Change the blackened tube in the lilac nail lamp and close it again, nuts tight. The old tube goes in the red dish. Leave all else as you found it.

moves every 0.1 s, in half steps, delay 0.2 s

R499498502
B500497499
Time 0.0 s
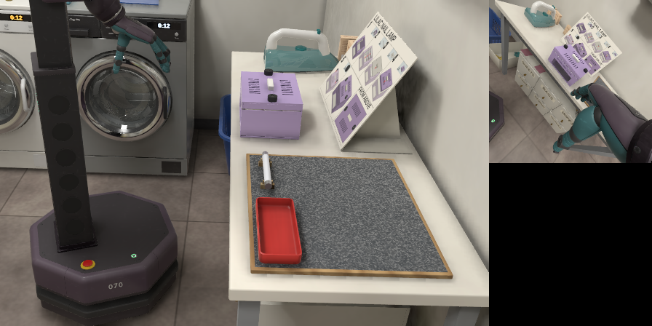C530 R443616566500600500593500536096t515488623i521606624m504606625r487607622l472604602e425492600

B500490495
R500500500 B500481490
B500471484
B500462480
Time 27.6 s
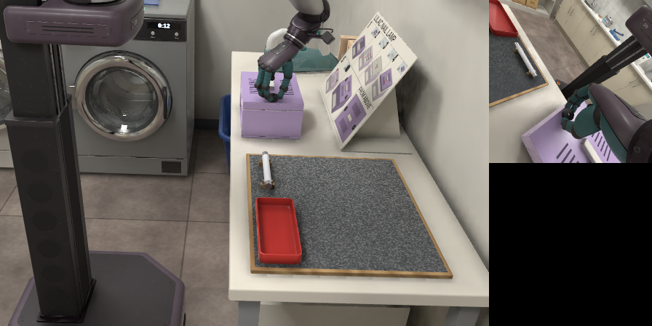C530 R527637582500600500418501442018t518531623i523564624m506564623r490540563l479539557e502530549

R496496500497352501500r500500497l500500498
R496496500498352499500t498519494l500500498
R496496498500352500500
R496496498500352500500r500501498l500501498
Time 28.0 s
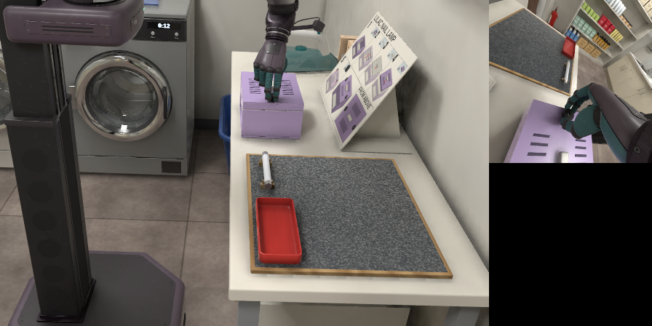C530 R526637582500600500486500401018t518530624i523563624m505563624r490540559l479540554e501523555

R496496498500352500500
R496496498498352499500e470448459
R496496498498352499500i500494498r500501499l500501499
R496496498500352500500
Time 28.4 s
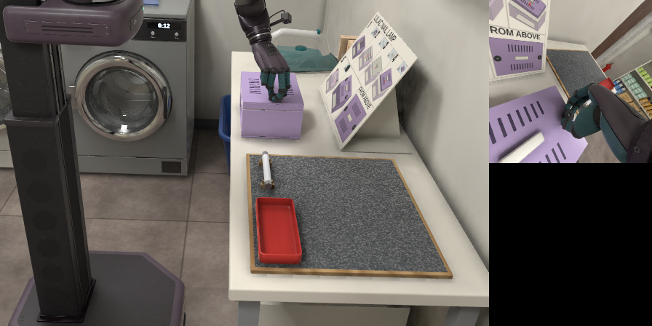C530 R527637583500600500564500423017t518530624i523562624m505563624r490541557l478541551e497513555

R496496498500352500500e461476402
R495498497500352500500t498520493i499496499r499502499
R495498497501352498500
R495498497501352498500
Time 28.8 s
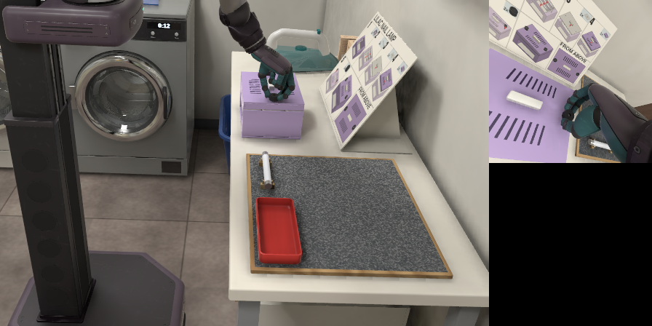C530 R527637583500600500600500494017t517530624i523561624m505563624r490542556l478541551e492506545

R495498497501350498500
R496498495501350498500
R497498494501352498500t502521493m501492497e464612372
R499498493501352498500
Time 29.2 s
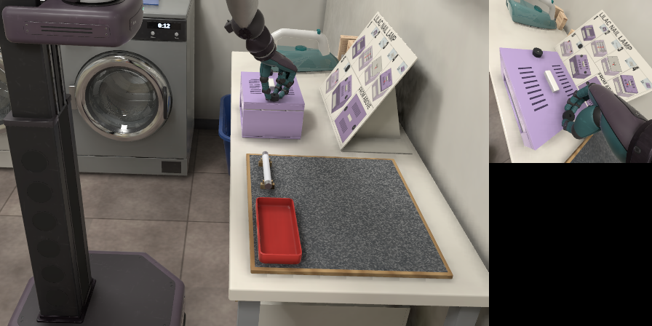C530 R526637583499600500572500570017t514529624i523560624m505563624r490543556l478541551e485510524

R498498495501352498500
R499498497502352501500
R498498499502352501500
R500498500502352501500
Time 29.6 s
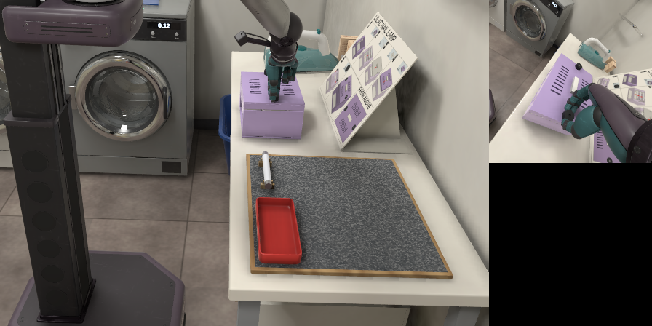C530 R526637582500600499497501600017t516530624i523561624m506563624r490543556l478541551e481527508

R499498502502352501500
R498498504499352502500
R496498503499352502500e562526610
R496498503499352502500
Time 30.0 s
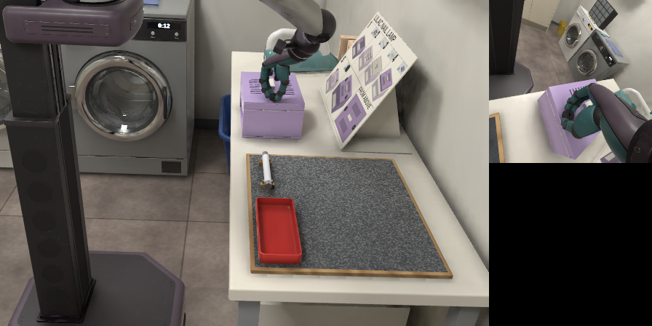C530 R526637582501600500425500566017t517530624i523562624m506563624r490543556l478541551e491537516

R495498504499356502500
R495498504497372501500
R495496504496394503500
R494496503496430503500
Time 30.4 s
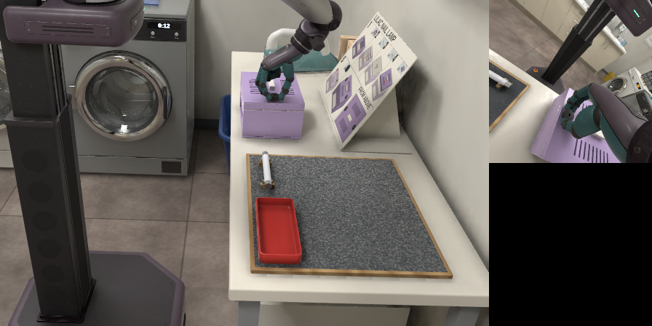C530 R527637582501600501400501491017t518530624i523562624m506563624r490543556l478541551e499540533

R494498503499462502500
Rt497519494
hold
hold
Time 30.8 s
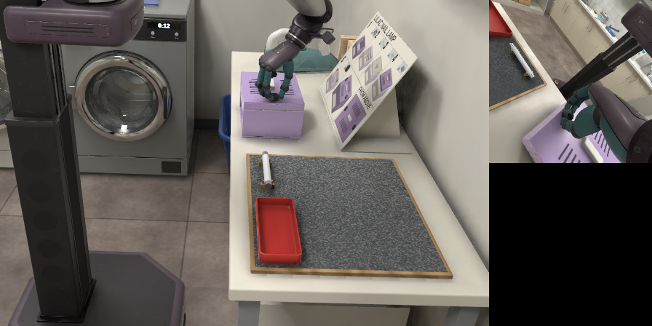C530 R527636582500600500411500455017t519530624i523562624m506563624r490543556l478541551e502537541

hold
Rt498510497i500497499m500496498
R494496503500504500500t500500499i500499500m500499500
R494492503500518500500t500498500i500502500m500502500
R495488502500538500500t500496500i500504500m500504500e494508477
R496484500500568500500t498492500i500510500m500510500r500499502l500499501
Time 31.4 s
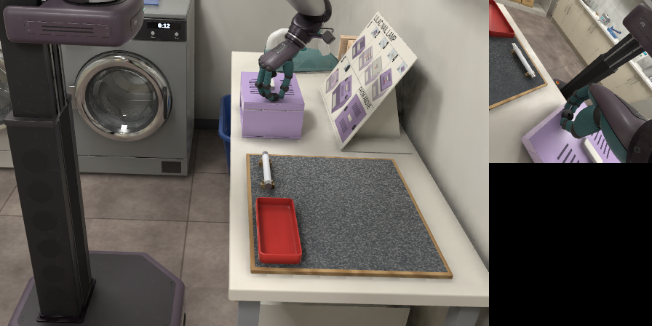C530 R527636582500600500411500454019t519529624i524562624m506563624r490543556l478541551e502537542

R496486498500596500500t497491500i500511501r501497503l501498505
R497490496500622500500t497494500i500507501r500499505l500499504
R499494497502638501500t497498500r500499503l501498504
R499496497502646501500m500501501r500501505l501499504e449500391
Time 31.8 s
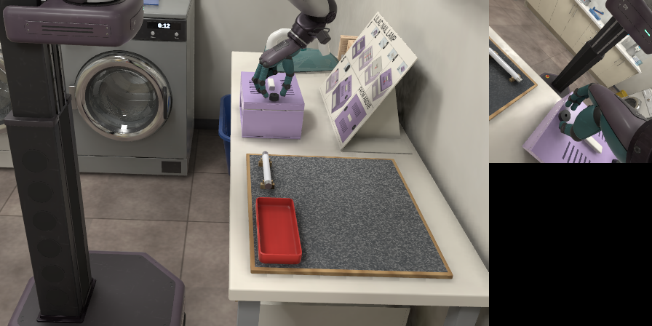C530 R526635582500600500401500484036t518521624i524572625m506572625r490542558l478540552e500538536

R499498497502650501500t499501500r500499505l501500504
R499498497502652501500r500499505
R498498499502652501500r500500502l500500502
R498498499503652499500r500500501
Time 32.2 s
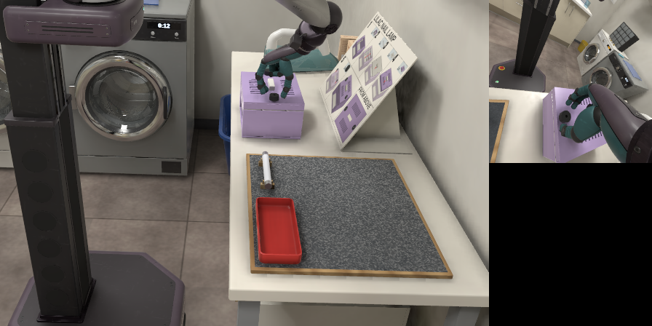C530 R526634582500600499419501558040t515519624i524574626m506574625r490541563l479539558e493537521

R498498499501652498500
R498498499501652498500
R497498501501652498500
R496498500503652499500
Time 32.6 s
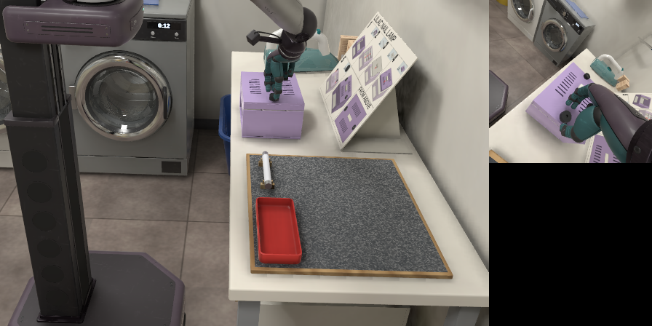C530 R526634582499600499490501600039t515520624i524574626m506574626r490540566l479539560e482529508

R496496498501652498500e532386640
R498496495499652497500
R500496491497652496500e545434676
R499496488495652497500e540460671
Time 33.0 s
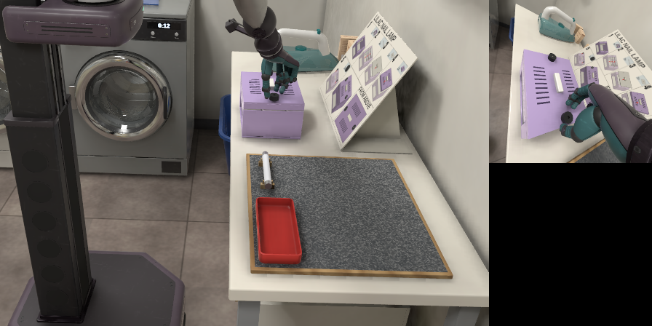C530 R526634584498600501568501573039t515520624i524574626m506574626r490540566l479539560e482510519

R498496487494652499500e534482657
R494498490493652501500e531500637
R492498494493652501500e529518611
R492500498495652502500e530534584
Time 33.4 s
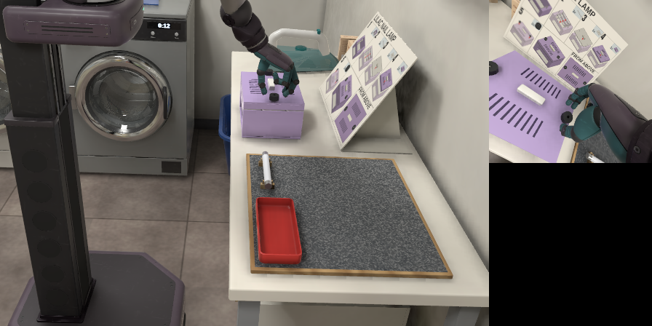C530 R527634583500600503600500496039t515520624i524574626m506574626r490540566l479539560e489502545

R491500500496652503500e532546560
R490500502498652504500e533556540
R490500502498650504500e532560521
R490500502498650504500
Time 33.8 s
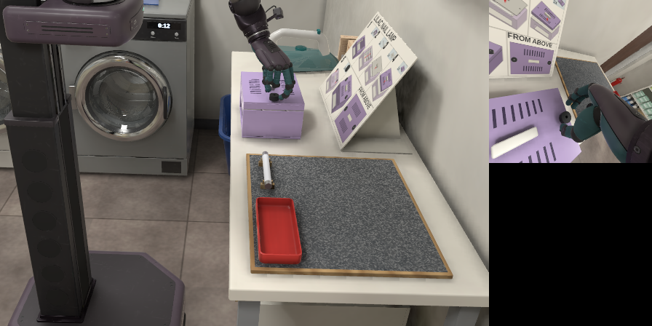C530 R527634582501600501563500422039t515520624i524574626m506574626r490540566l479539560e494506559

R492500502501650503500
R495498502501652503500
R496498500501652503500
R497498501501652503500
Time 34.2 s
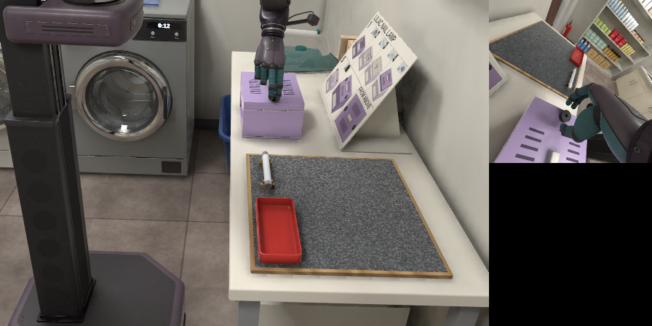C530 R526634582501600500483500401039t515520624i524574626m506574626r490540566l479539560e499515561

R497500501501648503500
R498504499502638501500e504546420
R498506499500624500500e496556396
R499510497500598500500e493558399
